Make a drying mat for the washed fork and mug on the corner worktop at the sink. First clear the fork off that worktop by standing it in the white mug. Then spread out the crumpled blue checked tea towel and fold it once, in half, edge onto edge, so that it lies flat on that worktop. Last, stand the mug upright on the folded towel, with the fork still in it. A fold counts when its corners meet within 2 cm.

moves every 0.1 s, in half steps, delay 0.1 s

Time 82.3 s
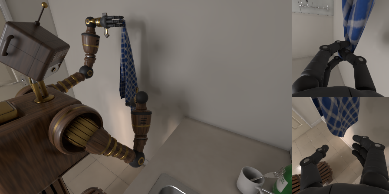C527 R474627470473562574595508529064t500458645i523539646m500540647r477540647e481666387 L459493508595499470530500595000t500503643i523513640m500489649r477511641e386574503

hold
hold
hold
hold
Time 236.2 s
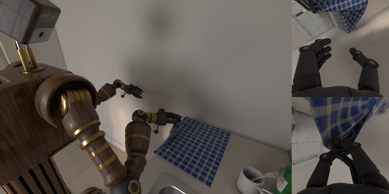C527 R542620413593530521472519594000t500510638i523486640m500519652r477487639e483615316 L483627508584528454504582557049t500534645i523468647m500468647r477467647e380629471

R511464461495526524500
R515460449489534529500
R519464437485538534500
R525482432483540540500
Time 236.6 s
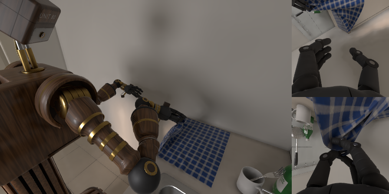C527 R545613401587550497491522597000t500511638i523487640m500520652r477487639e499594318 L483627508584528454504582556049t500534645i523468647m500468647r477467647e380629471

R532500426483540544500
R532516432486536549500
R530528438489530552500
R531536444494526552500t500510492
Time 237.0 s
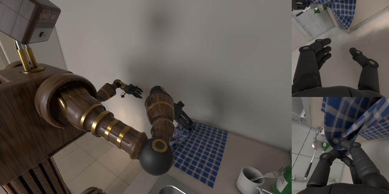C527 R552616386559575469507533594000t500512638i523487640m500520652r477487639e504579319 L483627508584528454504582556049t500534645i523468647m500468647r477467647e380629471

R531538448498520553500
R528540451505512554500
R530536452509510551500
R527536456515506548500
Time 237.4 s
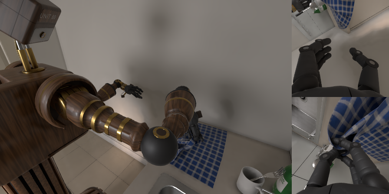C527 R558625374520592466504534594000t500510638i523486640m500519652r477487639e505572318 L483627508584528454504582556049t500534645i523468647m500468647r477467647e380629471

R524540461520500544500e500456497
R528534458522496538500e501494498
R525534459526494536500
R521536461531492532500
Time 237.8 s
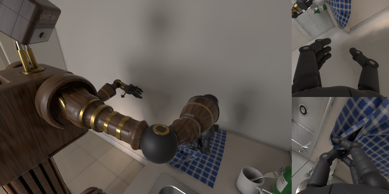C527 R563634365490598483494517598000t500511638i523487640m500520652r477487639e505571318 L483627508584528454504582556049t500534645i523468647m500468647r477467647e380630471

R520536460534488525500
R520534460535488520500
R519534457540486517500
R517544456549482511500
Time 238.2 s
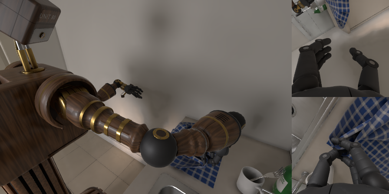C527 R567642357473596509484486598000t500511637i523487640m500520652r477487639e505575318 L483627508584528454504582556049t500534645i523468647m500468647r477467647e380630471

R517540456548482503500
R511534461542486496500
R508526469536490492500
R506520475527492490500
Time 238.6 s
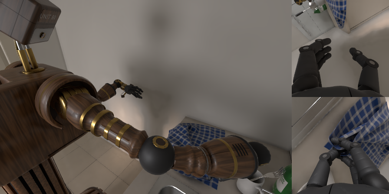C527 R570650349472588537474455586000t500510638i523486640m500519652r477487639e503579317 L484627508584528454504582557049t500534645i523468647m500468647r477467647e380630471

R505514484518494493500
R503508490511496495500
hold
R501500498
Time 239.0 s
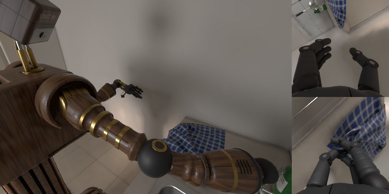C527 R571652346474585545469448580000t500511638i523486640m500519652r477487639e503581317 L484627508584528454504582557049t500534645i523468647m500468647r477467647e380630471

hold
hold
hold
hold
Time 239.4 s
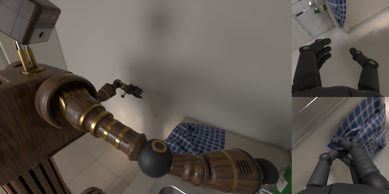C527 R571652346474586545469449580000t500511638i523486640m500519652r477487639e503582317 L483627508584528454504582557049t500534645i523468647m500468647r477467647e380630471

hold
hold
R498498499
hold
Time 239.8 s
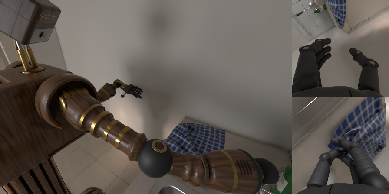C527 R571652346474586545469449580000t500510638i523486639m500519652r477487639e503581317 L483627508584528454504582556049t500534645i523468647m500468647r477467647e380630471

hold
hold
hold
hold
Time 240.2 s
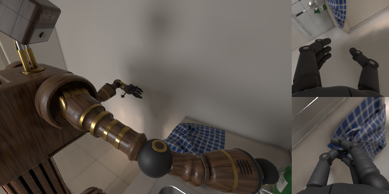C527 R571652346474586545469449580000t500511638i523486639m500519652r477487639e503581317 L483627508584528454504582556049t500534645i523468647m500468647r477467647e380630471

R499502502502494497500
R499504504506486492500
R498506506509474487500
R499508509511462481500
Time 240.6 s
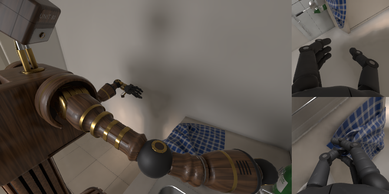C527 R571653347474585545458448574000t500511638i523486639m500519652r477487639e503583318 L483627508584528454504582557049t500534645i523468647m500468647r477467647e380630471

R499512512514450473500
R498516513518444469500
R498514513516448472500
R497510510512458477500
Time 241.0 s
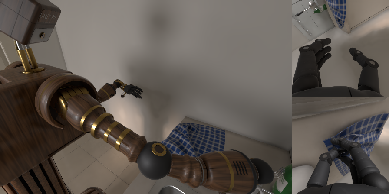C527 R570656350474585545423453544000t500510638i523486639m500519652r477487639e502586318 L483627508584528454504582557049t500534645i523468647m500468647r477467647e380630471

R498506506510470483500
R498504503507482490500t500510495m500469487
R499502502502492497500t500504497i500506502m500473489r500505503
Rt500490504i500516506m500484493r500516506
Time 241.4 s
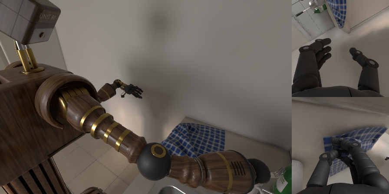C527 R570657351474585545414458528000t500510638i523487640m500519652r477487639e502586319 L483627508584528454504582557049t500534645i523468647m500468647r477467647e380630471

Rt500478507i500518506m500491495r500523507
Rt500477507i500521506r500519505
Rt500478506i500519504m500493495r500512503
Rt500484501m500494496
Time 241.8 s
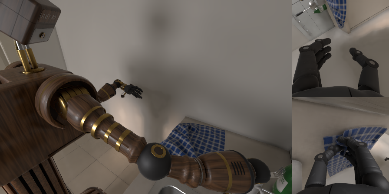C527 R570657351474585545414458529003t500490645i523508646m500511647r477508646e502587319 L483627508584528454504582557049t500534645i523468647m500468647r477467647e380630471

R500500500t500496500i500504501m500498499
Ri500499500m500501501
Rt500504500i500497499r500501500
Rt500500499i500501499m500504501r500504500
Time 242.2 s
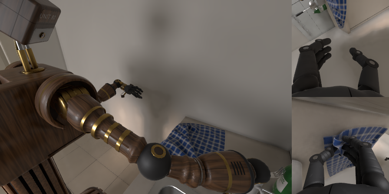C527 R570657351474585545414458529007t500485645i523512647m500510646r477510647e502587319 L483627508584528454504582557049t500534645i523468647m500468647r477467647e380630471

Rt500499500
Ri500502500m500503500
hold
Rt500496500i500503500m500504500r500503500
Rr500503500
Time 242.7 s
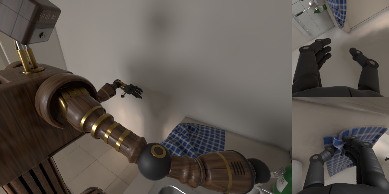C527 R570657351474585545414458529012t500484645i523514646m500514647r477514647e502587319 L483627508584528454504582557049t500534645i523468647m500468647r477467647e380630471

Rt500497500
hold
Rt500496500i500504500m500504500r500504500
Rm500503500
Rt500497500
hold
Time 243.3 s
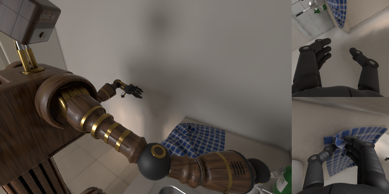C527 R570657351474585545414458529023t500479645i523519646m500519647r477520647e502587319 L483627508584528454504582557049t500534645i523468647m500468647r477467647e380630471

Rt500497500i500504500m500504500r500503500
Rt500497500i500503500r500503500
Rm500503500
hold
Rt500497500i500503500m500502500r500503500
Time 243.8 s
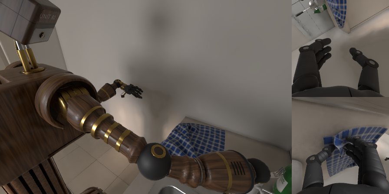C527 R570657351474585545414458529030t500476645i523523646m500523647r477523647e502587319 L483627508584528454504582557049t500534645i523468647m500468647r477467647e380630471

hold
Ri500502500
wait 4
Rt500503500i500499500m500498500r500498500
Rt500509498i500496499m500495499r500495499
Rt500515495i500492498m500491498r500492498
R500500497t500516495i500491498m500491498r500491498
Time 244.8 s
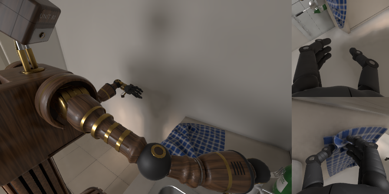C527 R570657351474585545414458529023t500480644i523522646m500521646r477521646e502587319 L483627508584528454504582557049t500534645i523468647m500468647r477467647e380630471

Rt500513496i500492499m500492498r500492498
R502500497i500494499m500494499r500494499
R504500495t500506498i500495499m500494499r500494499
R502502494t500505499i500495499m500495499r500495499
